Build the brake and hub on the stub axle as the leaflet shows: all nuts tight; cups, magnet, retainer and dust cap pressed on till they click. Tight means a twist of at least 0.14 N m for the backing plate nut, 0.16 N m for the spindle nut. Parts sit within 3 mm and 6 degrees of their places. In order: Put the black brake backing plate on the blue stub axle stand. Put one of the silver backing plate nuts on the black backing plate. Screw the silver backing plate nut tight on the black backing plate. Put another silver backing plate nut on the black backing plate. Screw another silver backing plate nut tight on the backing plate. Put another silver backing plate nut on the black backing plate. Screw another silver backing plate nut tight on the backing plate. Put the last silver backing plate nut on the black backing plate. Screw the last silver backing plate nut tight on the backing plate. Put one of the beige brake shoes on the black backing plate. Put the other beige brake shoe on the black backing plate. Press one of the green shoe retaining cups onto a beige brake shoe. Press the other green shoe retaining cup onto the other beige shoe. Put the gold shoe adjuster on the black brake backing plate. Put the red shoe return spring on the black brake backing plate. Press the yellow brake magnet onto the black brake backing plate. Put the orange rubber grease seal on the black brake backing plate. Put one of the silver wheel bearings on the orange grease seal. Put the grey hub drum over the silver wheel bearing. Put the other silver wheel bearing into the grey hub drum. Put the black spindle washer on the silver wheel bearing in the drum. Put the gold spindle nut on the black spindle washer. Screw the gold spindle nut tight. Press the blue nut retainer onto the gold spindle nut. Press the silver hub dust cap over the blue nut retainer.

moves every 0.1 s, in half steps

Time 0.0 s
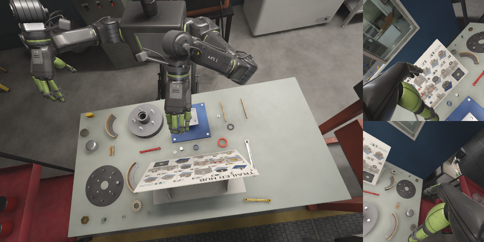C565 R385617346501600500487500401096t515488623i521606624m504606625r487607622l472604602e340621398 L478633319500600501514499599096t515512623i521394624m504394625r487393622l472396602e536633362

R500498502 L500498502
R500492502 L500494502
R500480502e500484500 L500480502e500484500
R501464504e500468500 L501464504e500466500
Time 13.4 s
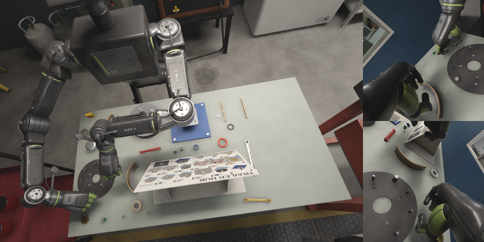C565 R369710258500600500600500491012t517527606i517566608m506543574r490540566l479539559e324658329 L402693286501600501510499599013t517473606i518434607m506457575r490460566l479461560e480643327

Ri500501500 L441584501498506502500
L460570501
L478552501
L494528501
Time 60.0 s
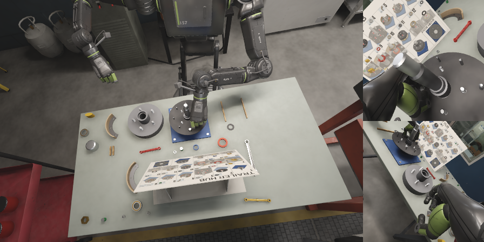C565 R391681398500600500557500418014t517526606i517568608m506544574r490540566l479539560e368624490 L491705344496600500517500598002t518466605i518441606m506457573r491460564l478461558e568675393

L502498500500546498500t500498501i500500501m500500502r499500502l500500501
L502498498500586498500t500494498i500504499m500499500r499500500l501500500
L500498498500602498500t501488494i500510495m500500498r500500498l501500498
L498498498500604500500t501487493i502511494
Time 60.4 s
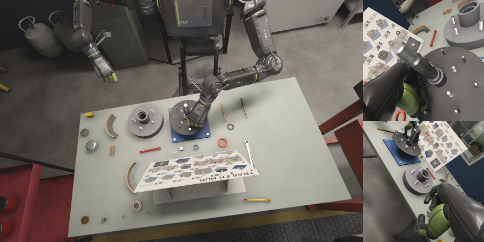C565 R391681398500600500557500418014t517526606i517568608m506544574r490540566l479539560e368624490 L491704344499600502571500571002t518465606i518441607m507456571r490459563l479460557e576670392

L498498498500600500500t501487493i502512494m500500497r500500497
L498496500500590500500t501490495i502508496l500500499e496460474
L498496500500554502500t500497499i500503499m500500501r500500501l500500501
L498498500500512502500t500501500i500499500
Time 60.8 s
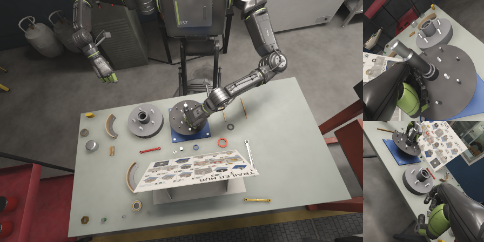C565 R391681397500600500557500418014t517526606i517568608m506544574r490540566l479539560e368624490 L491704344499600503596500528002t519466606i519442607m507457570r490460562l479460556e578663388

L500500502500462502500t499503501i499496500e501524514
L504500502500424502500e502540524
L504500502500406502500t500502500
L504498502498398500500t500500499
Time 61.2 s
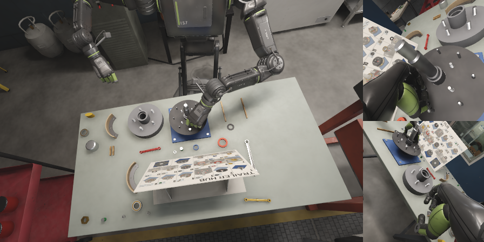C565 R391681398500600500557500418014t517526606i517568608m506544574r490540566l479539560e368624490 L491705344498600502568500574006t517469607i518438607m507457571r490460563l479460557e578669392

L502498504498398500500
L503498506498402502500i500503501m500500504r500500503l500501503
L502496504498434500500t501495498i501503499m500500503r500500502l500501502
L502498504498476500500t501487494i502510495m500500499r500500499l501500499
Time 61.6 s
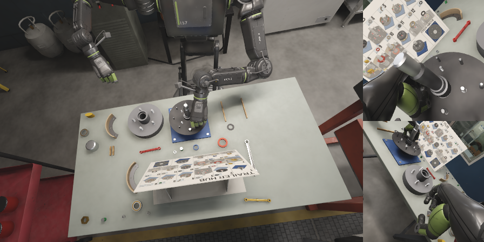C565 R391681398500600500557500418014t517526606i517568608m506544574r490540566l479539560e368624490 L491704344497600500518500598003t518467605i519441607m507457574r490460565l478461559e568676393

L502500500500530498500t502480490i503515490m500500497r500500497
L502498498500576498500t501485493i502511494m500500497r500500497l501499497
L500498498500600498500t501487494i501511495m500500497r500500497l501500498
L500500498500604500500t501488494i501510495m500500497r500500497l500500498
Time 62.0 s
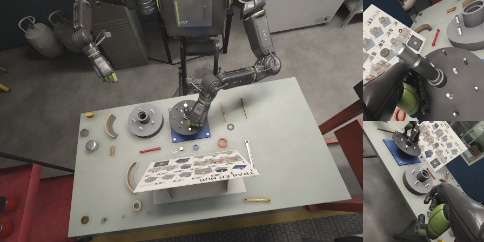C565 R391681398500600500557500418014t517526606i517568608m506544574r490540566l479539560e368624490 L491704345498600502567500574001t518465606i518441607m507457569r490460561l479461555e576672392

L498500498502600500500t501489494i502509495m500500497l500500498
L498500498500596500500t500492495i501507496r500500498e502456474
L498498498500566502500t500496498i500503498r500500499
Lt500500501i500499500m500500502r500500501l500500501
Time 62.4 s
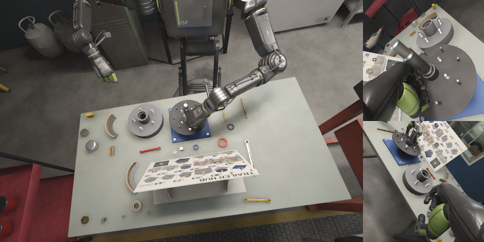C565 R391681398500600500557500418014t517526606i517568608m506544574r490540566l479539560e368624490 L491704344499600503596500528002t519466606i519442606m507457567r490460559l479460554e578663388

L500498500500478502500t500502501i500497501m500500502e501516510
L502500502500434500500t499502500i499496501e504536524
L504502504500408500500
L502500504498398502500
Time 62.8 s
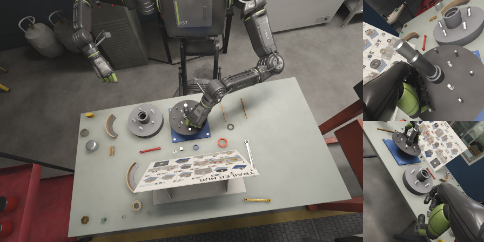C565 R391681398500600500557500418014t517526606i517568608m506544574r490540566l479539560e368624490 L491705344498600503571499570006t518468606i518438607m507457569r490460561l478460555e578669391

L502498504496398502500t500501500
L503498506498400502500t501501500m500500503r500500502l501500502
L502496504498424500500t501497499i500502499m500500505r500500505l501501504
L502496502498462500500t501490496i502508496m500500502r500499503l500500502
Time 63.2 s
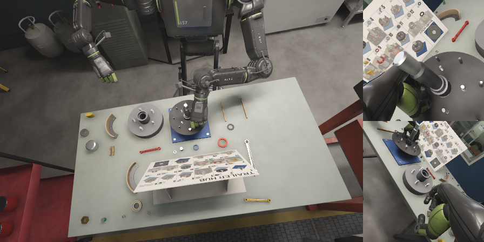C565 R391681398500600500557500418014t517526606i517568608m506544574r490540566l479539560e368624490 L491704344497600500518500598004t518467606i518439607m507457572r490460564l479461558e568676394

L502498500500514500500t502483491i503515492m500499498r500499499l500499499
L502500500500566498500t502480489i503516491m500500497r500500497l501500497
L500498498500594498500t502484492i502512494m500500497r500500497l501499498
L498500498500602498500m500500497r500500497l501499498
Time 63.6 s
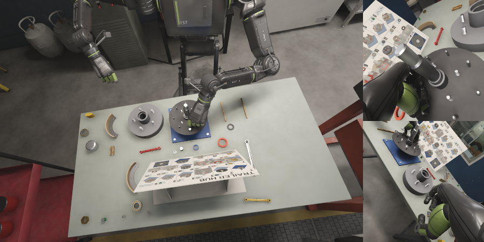C565 R391681398500600500557500418014t517526606i517568608m506544574r490540566l479539560e368624490 L491704344498600502562500579001t518465606i519441606m507457569r490459561l479460555e575673393

L498500498500602500500t501486492i502511494m500500497l500500498
L496500500502600500500t501488493i502510495m500500497r500500497l500500498e508456473
L496498500500578502500t500494497i500505498m500500499r500500499l500500499
L498498500500538502500t500499500i499501500m500500502r500500501l500500501
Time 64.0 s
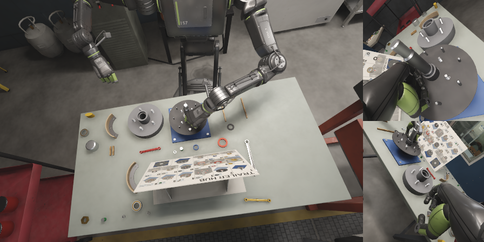C565 R391681398500600500557500418014t517526606i517568608m506544574r490540566l479539560e368625490 L491704344499600503596500529002t519466606i519442606m507456566r491459559l479460553e577664388

Lt500501500i499497500m500500502
L500500502t500502500i500496500
hold
Li500499500
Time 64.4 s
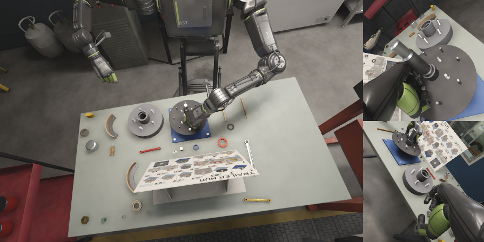C565 R391681398500600500557500418014t517526606i517568608m506544574r490540566l479539560e368625490 L490704344499600503596500528006t519468606i519438606m507457568r491459560l479460554e577664388

hold
L502498502500482500500
L502498502500446500500
L504500502498416502500
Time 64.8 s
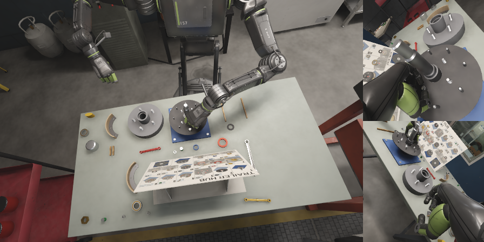C565 R391681398500600500557500418014t517526606i517568608m506544574r490540566l479539560e368625490 L491704344499600503586499551006t519468606i518438606m507457568r491459560l479460554e578665389

L504500504498404502500t500501500
L504498504498402502500
L502498504498402500500t500501500
L502498504498412500500t499500500i499499501m499500506r500500506l500501505
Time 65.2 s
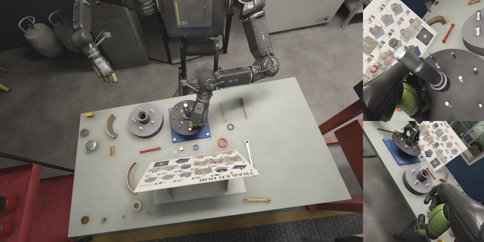C565 R391681398500600500557500418014t517526606i517568608m506544574r490540566l479539560e368625490 L491705344497600501532500595006t518469606i518438606m507457568r491460560l479460555e573672392

L502496504498446500500t500493497i501505499m499500505r500500504l500501504
L502498502500492500500t500499500i500500501m500500504r499500504l500501504
L502500500500546498500t500496499i500503499l500500501
L502498498500586498500t501490496i501508496m500500498r500500498l501499498e553464491
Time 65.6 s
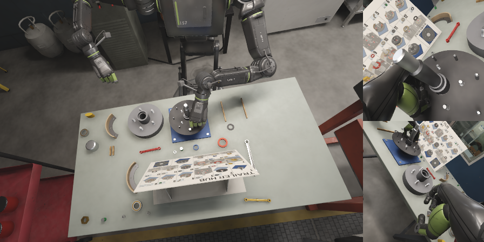C565 R391681398500600500557500418014t517526606i517568608m506544574r490540566l479539560e368625490 L491705345498600501539500592003t518466606i518440606m506457573r490460565l478461559e572673392

L500498498500602498500t501485493i502513493m500500497
L498498498500602500500i502511494m500500497r500500497
L498496498502598502500i502511495m500500497r500500497l500500498e514456481
L496496500502590502500t501490495i502508497r500500498
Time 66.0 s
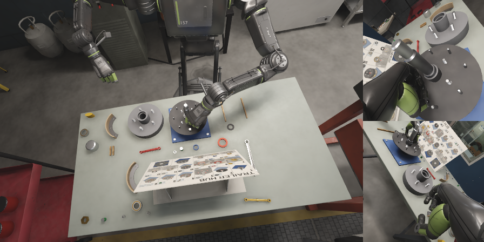C565 R391681398500600500557500418014t517526606i517568608m506544574r490540566l479539560e368624490 L491704344499600503591499542002t518465606i518441607m506457569r490460561l479460556e579664389

L498496500500556502500t500496498i500503499m500500501r500499500l501500500
L498498500498514502500t500501499i500499499r500500502l500500501
L500498500498466500500t500503501i499496500e503522512
L502500502500428500500t500502500l500500501
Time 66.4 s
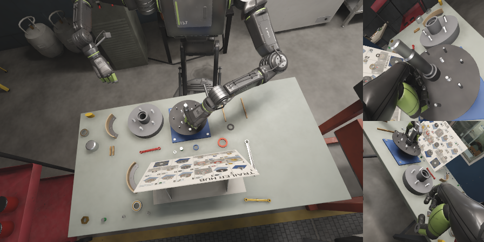C565 R391681398500600500557500418014t517526606i517568608m506544574r490540566l479539560e368624490 L491705344499600502590500544005t518468607i518440606m506457570r490460563l479460556e578663388

L504500502500406502500e496538520
L504498502498398502500t500500499
L504496504498398502500
L503498506498402502500i500502501m500500504r500500503l500501503
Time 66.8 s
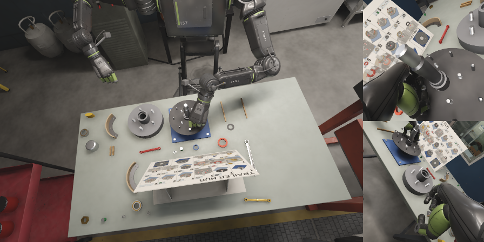C565 R391681398500600500557500418014t517526606i517568608m506544574r490540566l479539560e368625490 L491705344497600502538500593006t518469606i518438607m506457570r490460563l479460557e575671392

L502498504498430500500t500496498i500503499m500500503r500500502l500501502
Lt501488495i502509495m500499500r500500499l500500499
L502498500500526498500t502481491i503515491m500500497r500500497
L500498498500574498500m500500497l501499497
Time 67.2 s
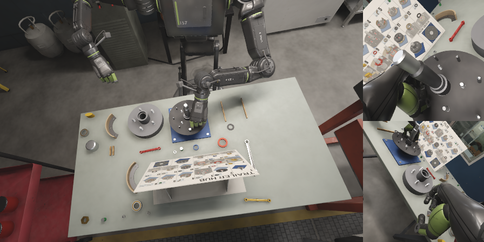C565 R391681398500600500557500418014t517526606i517568608m506544574r490540566l479539560e368625490 L491705344498600501533500594002t517465605i520441606m506457571r490460563l479461557e570674392

L498498498500598500500t502486494i501511495m500500497r500500497l501499498
L498498500500602500500t502487494i500510495m500500497r500500497l501499498
L496500500500600500500t501489494i500509495m500500497l500500498e522452480
L496500500500598500500t501491495i502507496r500500498l500500498
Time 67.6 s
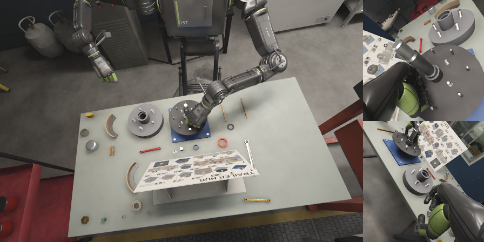C565 R391681398500600500557500418014t517526606i517568608m506544574r490540566l479539560e368624490 L491704344500600503588499548002t518465606i518441607m507457567r490460560l479460554e579665390

L496498500500570502500t501495498i501503498r500500499l500500499
Lt500499500i500499500m500500502r500500501l500500501
L498498502500482502500t500502500i499497500m500500502
L500500502500438500500t500503501i499496501e506530520
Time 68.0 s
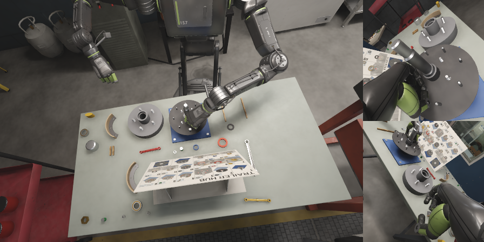C565 R391681398500600500557500418014t517526606i517568608m506544574r490540566l479539560e368624490 L491704344499600503592500540004t518467606i518440607m507457568r491460560l479460555e578663388

L504500502500412500500
L504500504498400502500t500501500
L502498504496398502500
L503498506498400502500
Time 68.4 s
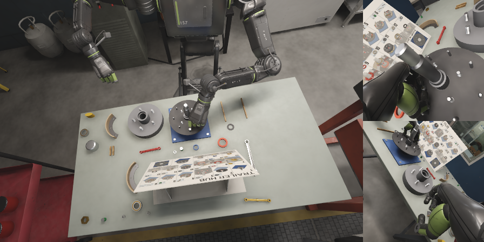C565 R391681398500600500557500418014t517526606i517568608m506544574r490540566l479539560e368624490 L491705344497600502543500590007t518469607i518438607m507457569r491460561l479460555e575671392

L503498506498420502500t500497499i500502500m500500505r499500505l500501505
L502498504498456500500t500491496i501507497m500500503r499500503l500501503
L502498500500508498500t502484492i503514493m500499500r500499500l501500500
L500498498500562498500t502482490i503515491m500500497r500500497
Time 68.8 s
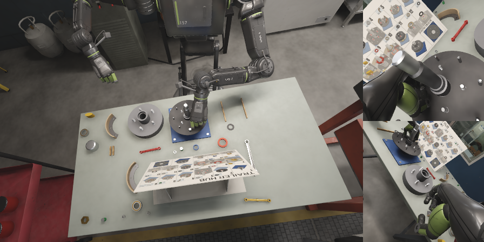C565 R391681398500600500557500418014t517526606i517568608m506544574r490540566l479539560e368624490 L491705344497600501528500596002t517466605i519441606m507456571r490460563l479460557e570674393

L500498498500594498500t502486493i502511494m500500497r500500497l501499498
L498498498500604500500t502487494i501510495m500500497r500500497l500500498
L496498500500602500500t501489494i500509495m500500497l500500498
L496498500500598500500t501490495i500508496m500500497r500499497l500500498e508456475
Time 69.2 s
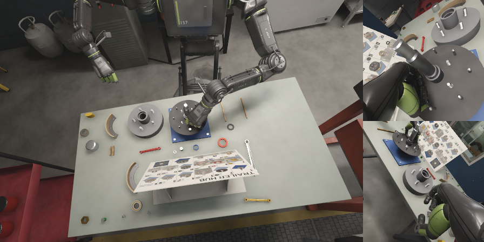C565 R391681398500600500557500418014t517526606i517568608m506544574r490540566l479539560e368624490 L491705344499600502585499552002t518465606i518441607m507456567r490460560l479460554e578667390

L496496500500582502500t500494497i500505497m500500499r500500499
L496496500500542502500t500499500i501501500m500500501r500500501l500500501
Lt500501500i501498500m500500502
Lt500503501i501496500
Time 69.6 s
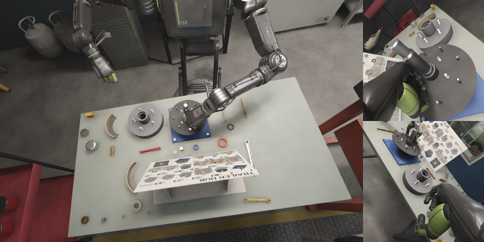C565 R391681398500600500557500418014t517526606i517568608m506544574r490540566l479539560e368624490 L491704344500600503596500528004t518467607i519441607m507456567r490460560l478460555e578662387

hold
L500498502t500501500
Lt500500499
L502500502500486502500
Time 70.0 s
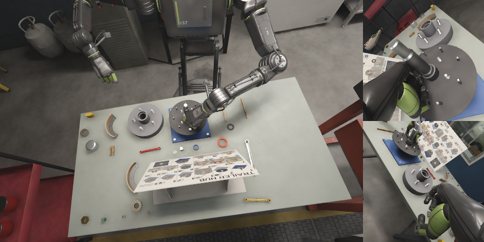C565 R391681398500600500557500418014t517526606i517568608m506544574r490540566l479539560e368624490 L490704344499600503596500529007t518469607i520438607m507456568r490460560l478460555e578662387

L504500504500450500500e506528518
L504500504500418500500t500500499
L504498504498402502500
L504496502498398502500
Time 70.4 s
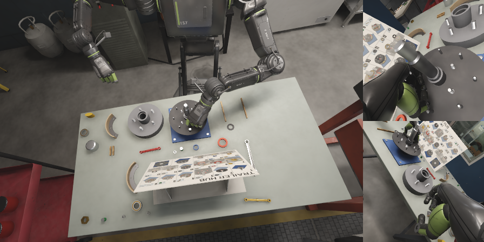C565 R391681398500600500557500418014t517526606i517568608m506544574r490540566l479539560e368624490 L491705344497600502563500577006t517468605i520438607m507456568r490460560l478460555e578669391

L502498504500398502500
L503500506498410500500i498499501m500500507r500500506l501501505
L504498504498446498500t500496499i499503499m500500505r500500505l501501504
L502498502498492498500t500495499m500500502r500500502l500500502
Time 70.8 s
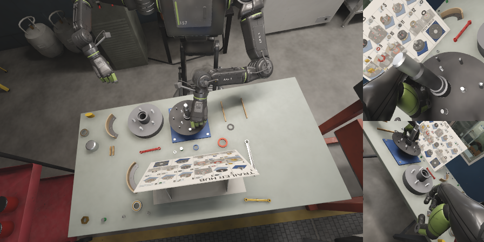C565 R391681398500600500557500418014t517526606i517568608m506544574r490540566l479539560e368624490 L491705344497600500518500598004t518467605i518439607m507457573r490460565l479461559e568675392

L502500500500546498500t500498501i500501501m500500502r500500502l500500501
L502498498502586498500t501492497i501507497m499500500r500500499l500500499
L502498498502600500500t502485492i503513492m500500497r500500497l501500497
L498496498500602500500i503513492m500500497r500500497l501500497
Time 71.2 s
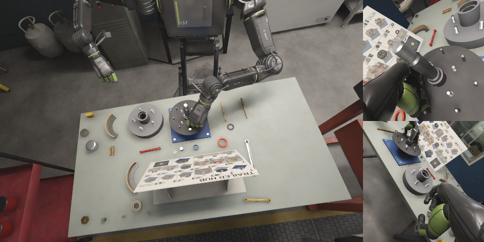C565 R391681398500600500557500418014t517526606i517568608m506544574r490540566l479539560e368624490 L491705344499600503570499571000t518464605i524442606m506457571r490460563l479461557e577670392

L496494500500600502500t501486493i500512494m500500497r500500497l501499497e516452476
L494492501500590502500t501490495i495510495m500500498
L496490498498556502500t500498499i498501499m500499500r500499500l500500501
L498492496498512502500t500502500i503497500m500500502r500500502
